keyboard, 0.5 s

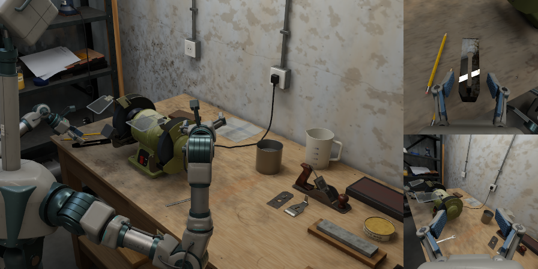R 7 595 1265, 5 7 100, 97 -26 -3, 96. L -559 990 1905, 68 70 21, 29 0 -96, 69. Base. Camera 1028, 0 45 89, 100 0 0

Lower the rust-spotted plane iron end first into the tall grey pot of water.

L> a2 f6 q1
